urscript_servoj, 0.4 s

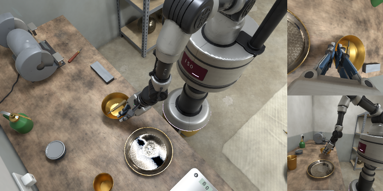R joints -4 61 114 -135 29 -40, 537 -50 72, 45 -31 -84, -10 -95 29, 9. Torso joints 205. Camera 751 290 974, -34 -35 -87, -76 65 3
servoj([-0.0726, 1.0579, 1.9905, -2.3627, 0.5007, -0.6952])
rq_move(237)
set_torso([0.205])

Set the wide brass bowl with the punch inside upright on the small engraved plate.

servoj([-0.1154, 0.9798, 2.0228, -2.2426, 0.4754, -0.7832])
rq_move(255)
